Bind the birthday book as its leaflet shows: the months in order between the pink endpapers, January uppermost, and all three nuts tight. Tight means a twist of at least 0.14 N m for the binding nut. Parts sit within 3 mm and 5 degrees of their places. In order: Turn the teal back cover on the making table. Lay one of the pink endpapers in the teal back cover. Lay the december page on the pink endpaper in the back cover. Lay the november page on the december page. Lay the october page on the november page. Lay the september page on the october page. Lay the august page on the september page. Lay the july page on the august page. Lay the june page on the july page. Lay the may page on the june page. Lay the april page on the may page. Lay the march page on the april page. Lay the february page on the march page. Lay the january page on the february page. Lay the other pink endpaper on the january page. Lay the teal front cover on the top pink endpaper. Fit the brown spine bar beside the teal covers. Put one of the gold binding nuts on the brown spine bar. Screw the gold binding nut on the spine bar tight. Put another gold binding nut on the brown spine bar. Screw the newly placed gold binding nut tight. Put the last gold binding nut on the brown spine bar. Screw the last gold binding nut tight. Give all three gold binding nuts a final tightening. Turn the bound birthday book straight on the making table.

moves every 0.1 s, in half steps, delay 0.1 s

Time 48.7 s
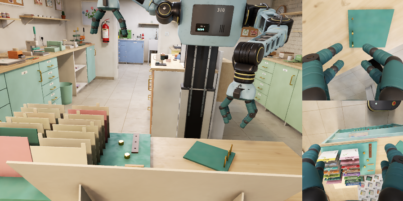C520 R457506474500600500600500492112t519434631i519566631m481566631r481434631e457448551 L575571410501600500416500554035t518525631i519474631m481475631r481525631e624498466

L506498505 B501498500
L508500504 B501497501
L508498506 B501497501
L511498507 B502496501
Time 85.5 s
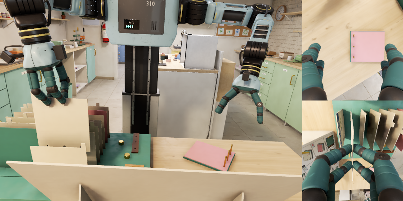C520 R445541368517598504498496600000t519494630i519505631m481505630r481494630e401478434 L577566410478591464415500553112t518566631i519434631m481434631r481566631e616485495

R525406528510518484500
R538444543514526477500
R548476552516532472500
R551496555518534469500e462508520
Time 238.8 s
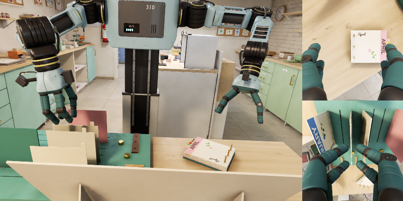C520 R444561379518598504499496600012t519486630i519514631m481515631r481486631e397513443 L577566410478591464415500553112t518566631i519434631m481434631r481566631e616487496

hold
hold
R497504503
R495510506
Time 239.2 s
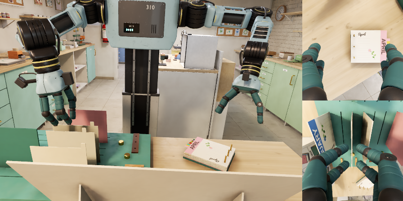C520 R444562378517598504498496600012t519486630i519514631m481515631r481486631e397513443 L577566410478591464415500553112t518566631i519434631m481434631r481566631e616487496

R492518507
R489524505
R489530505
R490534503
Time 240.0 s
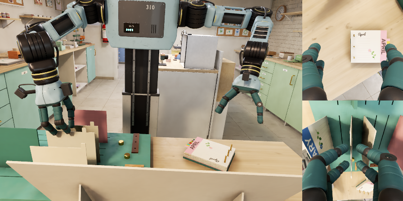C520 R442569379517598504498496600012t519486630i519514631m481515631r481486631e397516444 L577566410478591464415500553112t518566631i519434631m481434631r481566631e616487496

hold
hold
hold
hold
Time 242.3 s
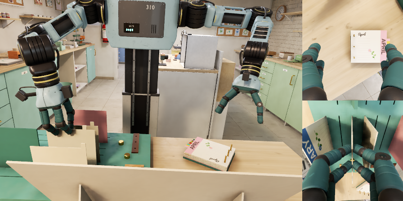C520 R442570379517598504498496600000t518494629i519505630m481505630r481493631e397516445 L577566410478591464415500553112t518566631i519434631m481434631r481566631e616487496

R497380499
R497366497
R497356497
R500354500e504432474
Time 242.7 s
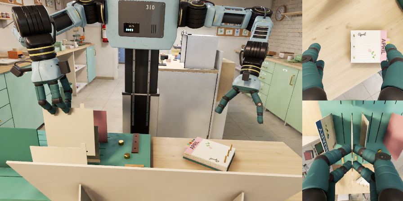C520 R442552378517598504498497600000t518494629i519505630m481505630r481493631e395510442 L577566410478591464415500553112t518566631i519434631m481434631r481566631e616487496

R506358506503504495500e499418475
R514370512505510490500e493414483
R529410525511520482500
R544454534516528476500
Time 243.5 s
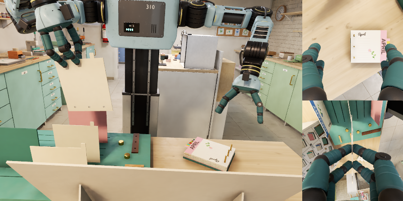C520 R451523385534594508516486598000t518494629i519505630m481505630r481493631e393497440 L577566410478591464415500553112t518566631i519434631m481434631r481566631e616487496

R557510547519538467500
R559508549519536467500
R559508549519536467500
R559508549518536465500
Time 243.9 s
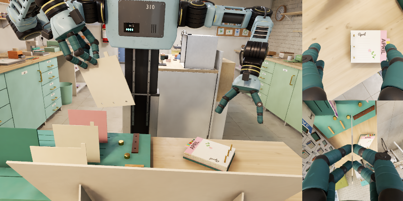C520 R460524391549587508530474592000t518494629i519505630m481505630r481493631e389503444 L577566410478591464415500553112t518566631i519434631m481434631r481566631e616487496

R559508549518538465500
R557508549518538465500
R558508551519536467500
R558508551519536467500e483540541
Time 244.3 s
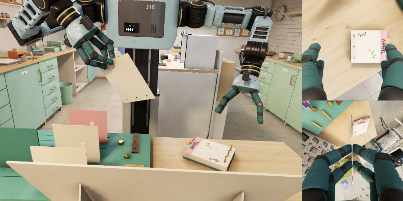C520 R472526400567574503544457579000t518494629i519505630m481505630r481493631e385509451 L577566410478591464415500553112t518566631i519434631m481434631r481566631e616487496

R560510551519536467500
R560512551519538467500
R562518550517536467500
R565524549517536467500t500518490i500470479r500532476
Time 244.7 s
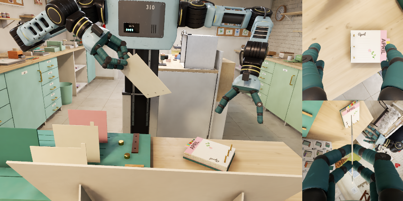C520 R482527408579561495550441564000t518494629i519505630m481505630r481493631e382515457 L577566410478591464415500553112t518566631i519434631m481434631r481566631e616487496

R567536548516536466500
R572548549518536465500
R572562549518538465500
R574572548519536467500
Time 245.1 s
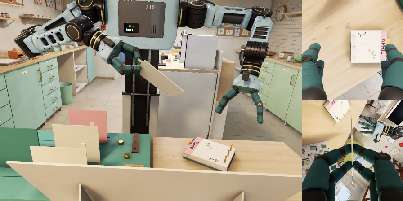C520 R492531414586549484550428549000t518494629i519505630m481505630r481494630e382522463 L577566410478591464415500553112t518566631i519434631m481434631r481566631e616487496

R576584550517536467500
R581592550516536466500e591622618
R583602552516538466500e620626657
R581608552517538467500e643606682
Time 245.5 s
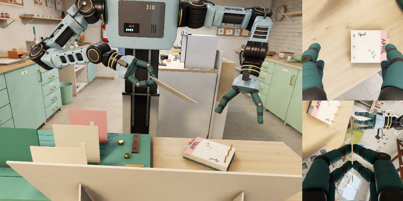C520 R506545422589533469542414529000t518494629i519505630m481505630r481494630e390537475 L577566410478591465415500553112t518566631i519434631m481434631r481566631e616487496

R581614550518540469500e649572682
R583616550518540469500e649538661
R586616547518540471500
R590612541518538471500
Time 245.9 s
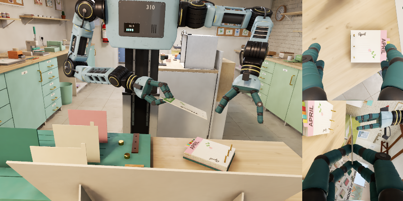C520 R520562429586520453529405512000t518494629i519505630m481505630r481494630e413552502 L577566410478591464415500553112t518566631i519434631m481434631r481566631e616487495

R594600525517534474500
R597586508514528479500
R591562489510520486500
R580542475508512491500
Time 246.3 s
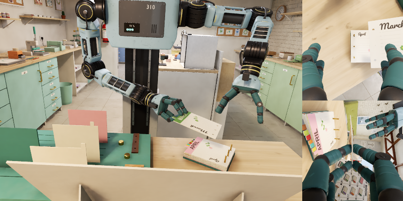C520 R536579433578512439514401499000t518494629i519505630m481505630r481494630e431553508 L577566410478591464415500553112t518566631i519434631m481434631r481566631e616487495

R557536476
R534536483504504499500
R515534493
R504526499
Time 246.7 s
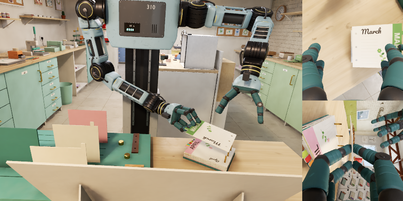C520 R547586428575511435510401495000t518494629i519505630m481505630r481494630e442553499 L577566410478591464415500553112t518566631i519434631m481434631r481566631e616487495

hold
R499506503500500500500
R499502503
hold
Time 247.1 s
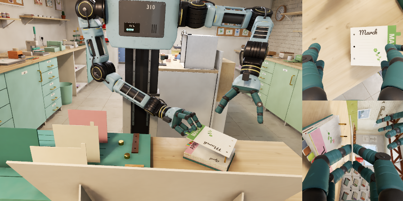C520 R547589428575511434510401494000t518494629i519505630m481505630r481494630e443552496 L577566410478591464415500553112t518566631i519434631m481434631r481566631e616487495

hold
R496504501
R496508501
R497510503
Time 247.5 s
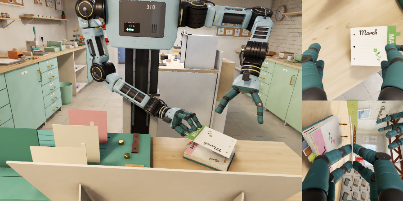C520 R547590428575511434510401494000t518494629i519505630m481505630r481494630e444552496 L577566410478591464415500553112t518566631i519434631m481434631r481566631e616487495

R499508503
hold
R498502501
hold
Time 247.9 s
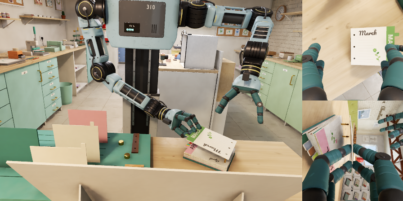C520 R547591428575511434510401494000t518494629i519505630m481505630r481494630e444552495 L577566410478591464415500553112t518566631i519434631m481434631r481566631e616487495

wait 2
R497500503499502498500
hold
R499502503
R499502503
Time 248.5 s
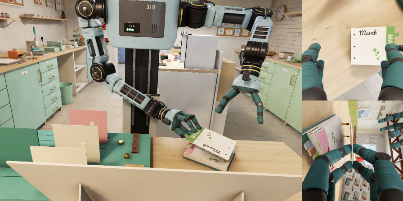C520 R547592428574511434509401494000t518494629i519505630m481505630r481494630e444552494 L577566410478591464415500553112t518566631i519434631m481434631r481566631e616487495

R499504503
R497506503
R497506503
R497508503
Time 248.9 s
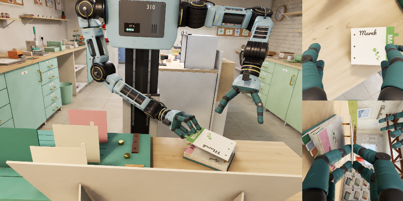C520 R547593428574511434509401494000t518494629i519505630m481505630r481494630e444552494 L577566410478591464415500553112t518566631i519434631m481434631r481566631e616487495

R498508501e500500485
R498508501
hold
hold
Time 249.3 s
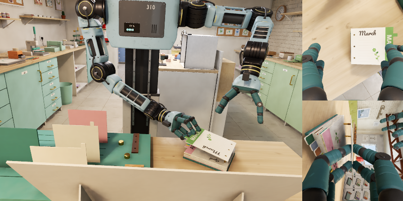C520 R547594428574510434509401494000t518494629i519505630m481505630r481494630e444552492 L577566410478591464415500553112t518566631i519434631m481434631r481566631e616487495

R497500503t500517491m500467475
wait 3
Rt500513494i500477486m500474483r500525484
Rt500505498i500492496m500490495r500509496
Rt500499500i500501500m500501500r500499500
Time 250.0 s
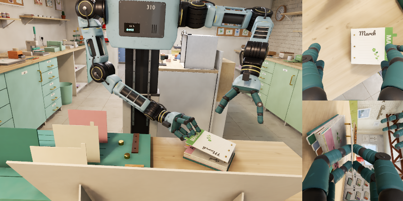C520 R547595428574511434509401494000t518493629i519505630m481505631r481494630e444552491 L577566410478591464415500553112t518566631i519434631m481434631r481566631e616487495

Rt500497500i500503500m500503500r500497500
Rt500495500i500504500m500504500r500496500
hold
Rt500499500
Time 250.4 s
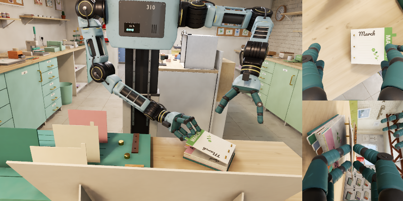C520 R547595428574511434509401494003t518489630i519509630m481509631r481490631e444552492 L577566410478591464415500553112t518566631i519434631m481434631r481566631e616487495

hold
hold
R495498504
R490498507
R481498512
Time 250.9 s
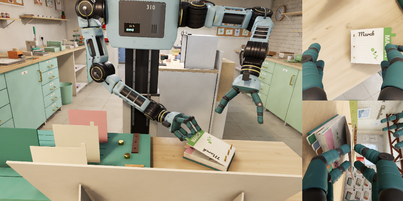C520 R547595428574511434509401494005t518489630i519510630m481510631r481489631e444552492 L577566410478591464415500553112t518566631i519434631m481434631r481566631e616487495

R474498517
R469496520
R462496525
R451486524497496503500i500502500m500503500r500499500
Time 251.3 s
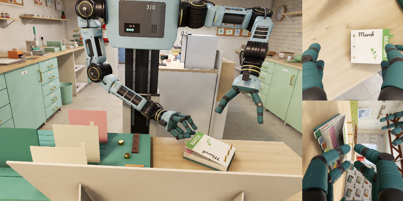C520 R543594431574511434509401494005t518489630i519510630m481510631r481489631e440553494 L577566410478591464415500553112t518566631i519434631m481434631r481566631e616487495

R444478522495492506500t500498501i500503500m500504500r500498500
R456480514r500498500
R476488510497496503500t500497501i500502501r500498500
hold
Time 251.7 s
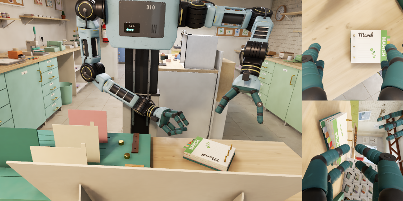C520 R535592434576512436512401496009t518487631i519513630m481513631r481487631e430554499 L577566410478591464415500553112t518566631i519434631m481434631r481566631e616487495

Ri500501500m500501500
Ri500501500
hold
R487484498497494505500
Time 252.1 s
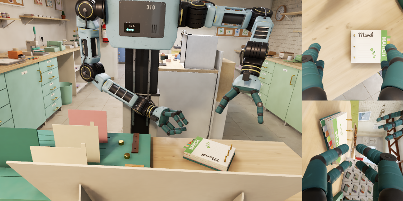C520 R535592434576512436513401497012t518486631i519514631m481514631r481486631e429554499 L577566410478591464415500553112t518566631i519434631m481434631r481566631e616487495

R470458491493484513500
R453432483488474521500
R443416478485468526500
R438412477482466529500e443490512
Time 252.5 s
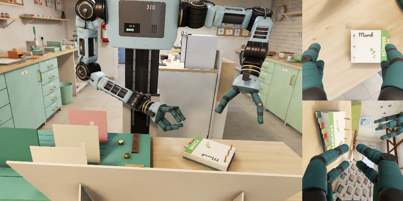C520 R531587433579515441519402500012t518486631i519514631m481515631r481486631e424554501 L577566410478591464415500553112t518566631i519434631m481434631r481566631e616487495

R436410476482466529500
R435410474482466529500
R435412472482466529500e427484439
R435412472482464529500
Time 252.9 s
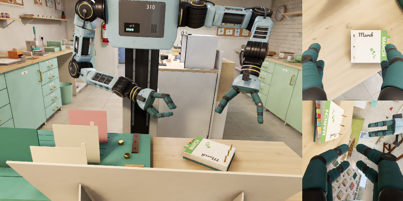C520 R520571428587525457535408517012t518486631i519514631m481515631r481486631e415552502 L577566410478591464415500553112t518566631i519434631m481434631r481566631e616487495

R435414472482464529500
R437416472484464528500
R437422472484464530500
R435430468484464530500
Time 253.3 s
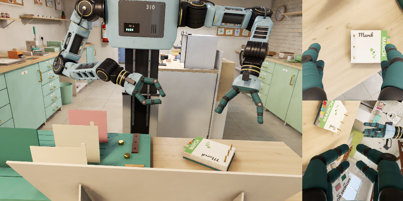C520 R509557424589537472545417534012t518486631i519514631m481515631r481486631e403548489 L577566410478591464415500553112t518566631i519434631m481434631r481566631e616487495

R433440466484464530500
R430452465484464528500
R430462465484464528500
R430474465484464528500
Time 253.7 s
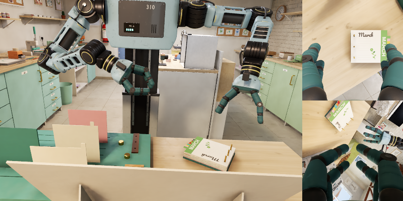C520 R498549419586550486550429550012t518486631i519514631m481515631r481486631e394540475 L577566410478591464415500553112t518566631i519434631m481434631r481566631e616487495

R432484463482464529500
R431492461482466531500
R430496457484466530500
R430498457484466530500
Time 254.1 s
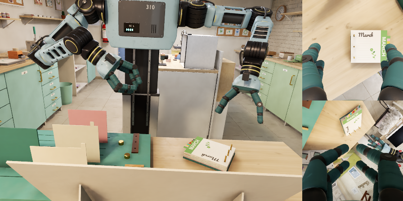C520 R488547413579561495549442565012t518486631i519514631m481515631r481486631e390532466 L577566410478591464415500553112t518566631i519434631m481434631r481566631e616487496

R431498459484466530500
R429500461482466531500
R430498463482464531500
R430498465482464531500
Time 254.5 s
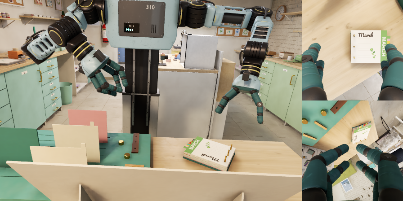C520 R477547406568573504543456579012t518486631i519514631m481515631r481486631e389526458 L577566410478591464415500553112t518566631i519434631m481434631r481566631e616487496

R430500465484466530500
R430502465484466530500
R431502461484466530500
R431504461482466531500
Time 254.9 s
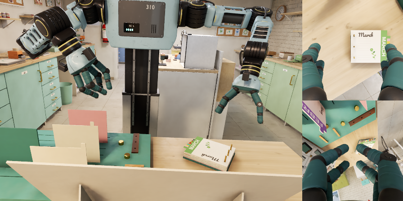C520 R463547399551585509530473591012t518486631i519514631m481515631r481486631e389520453 L577566410478591464415500553112t518566631i519434631m481434631r481566631e616487496

R429510461482466531500
R431522467482466531500
R435538472484468530500
R443550478486472528500
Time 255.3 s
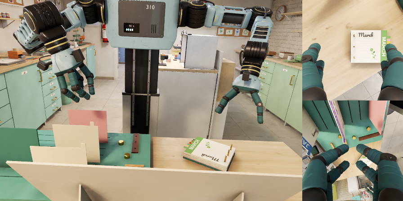C520 R452550392535593509515486598012t518486631i519514631m481515631r481486631e390515449 L577566410478591464415500553112t518566631i519434631m481434631r481566631e616487496

R451554484486476523500
R458552488487480519500
R466544492490482516500
R475532495493488513500
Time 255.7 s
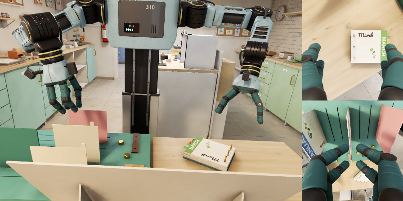C520 R444558389522598505502494600012t518486631i519514631m481515631r481486631e390514449 L577566410478591464415500553112t518566631i519434631m481434631r481566631e616487496

R485516498
hold
hold
hold
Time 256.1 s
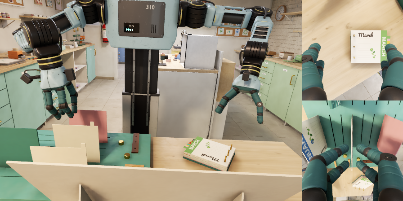C520 R441562388517598504498496600012t518486631i519514631m481515631r481486631e389514449 L577566410478591464415500553112t518566631i519434631m481434631r481566631e616487496

R499504503
R499510504
R499520504
R500526506
R497532505
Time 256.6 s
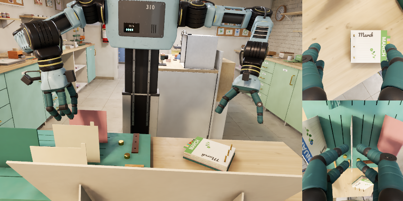C520 R441563388517598504498496600012t518486631i519514631m481515631r481486631e389515450 L577566410478591464415500553112t518566631i519434631m481434631r481566631e616487496

R497534505
R497534505
R497530505
R499526504
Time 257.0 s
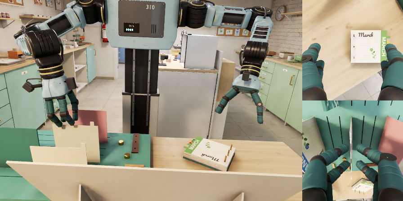C520 R441569389517598504498496600012t518486631i519514631m481515631r481486631e390517451 L577566410478591464415500553112t518566631i519434631m481434631r481566631e616487496

R499520504
hold
R501504502
hold
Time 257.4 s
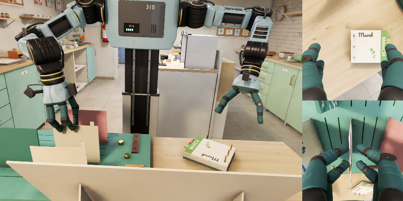C520 R441572389517598504498496600012t518486631i519514631m481515631r481486631e390518451 L577566410478591464415500553112t518566631i519434631m481434631r481566631e616487496

hold
hold
Rt500504500i500495500m500495500r500504500
hold
Rt500505500i500495500m500495500r500504500
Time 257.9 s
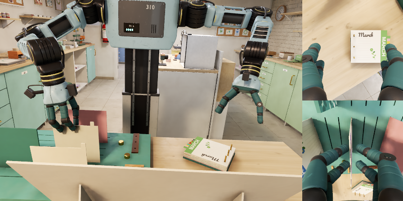C520 R441573389517598504498496600008t518488631i519512631m481513631r481487631e390518451 L577566410478591464415500553112t518566631i519434631m481434631r481566631e616487496

Rt500505500i500495500m500495500r500504500
Rt500505500i500495500m500495500r500504500
Rt500505500i500495500m500495500r500504500
Rt500499500i500500499m500500499r500504500
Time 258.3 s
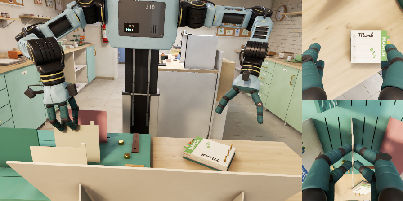C520 R441572389517598504498496600000t518493632i519508632m481508632r481492631e390518451 L577566410478591464415500553112t518566631i519434631m481434631r481566631e616487496

Rt500508495i500487493m500487493r500512494
Rt500517490i500474484m500475484r500524485
Rt500523486i500466476m500466476r500532477
Rr500530478
Ri500468477m500468477
R499496503
R498478501
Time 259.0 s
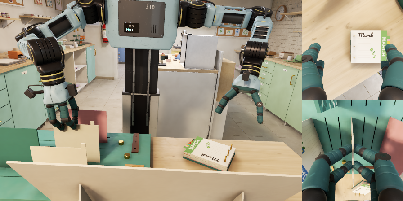C520 R441573389517598504498496600000t518494630i519506630m481506630r481494630e390518451 L577566410478591464415500553112t518566631i519434631m481434631r481566631e616487496

R497454499
R497426499
R498404501
R497380499
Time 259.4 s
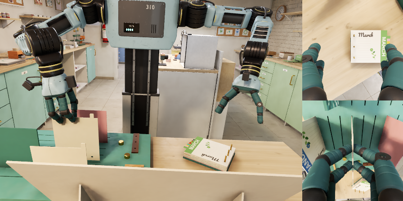C520 R441565389517598504498496600000t518494630i519506630m481506630r481494630e389516450 L577566410478591464415500553112t518566631i519434631m481434631r481566631e616487496

R497366497
R497358497
R499356498e499428469
R507362502503502495500e495412472
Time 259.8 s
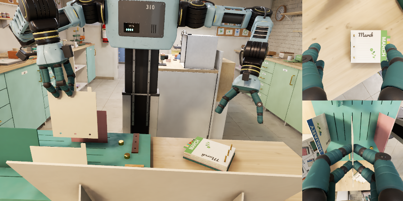C520 R441543388517598503499497600000t518494630i519506630m481506630r481494630e389509447 L577566410478591464415500553112t518566631i519434631m481434631r481566631e616487496

R518376509506508492500e495416478
R533414519511520482500
R547454529516528476500
R554486533518534469500
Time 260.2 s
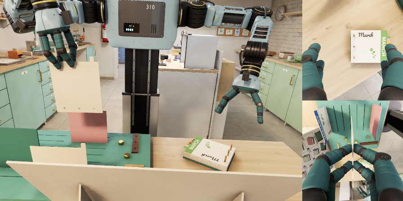C520 R445525390523597505505493600000t518494630i519506630m481506630r481494630e388497443 L577566410478591464415500553112t518566631i519434631m481434631r481566631e616487496

R557500535517536467500
R557506537519536467500
R558508538519536467500
R560508538519536467500
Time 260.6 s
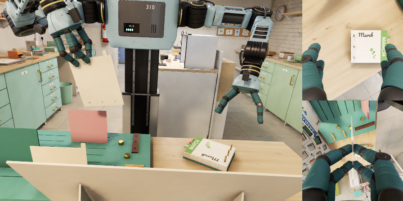C520 R455524395541591508522481596000t518494630i519506630m481506630r481494630e386500445 L577566410478591464415500553112t518566631i519434631m481434631r481566631e616487496

R560508538519538467500
R558508538519538467500e486540529
R556510539519538467500
R556510539519536467500
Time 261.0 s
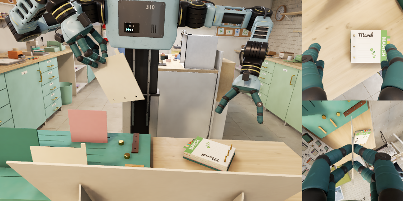C520 R465525401558581507537466587000t518494630i519506630m481506630r481494630e384505449 L577566410478591464415500553112t518566631i519434631m481434631r481566631e616487496

R556510539517536467500t500520488r500530478
R561510540517536467500
R561508540517538467500
R561510540518538465500
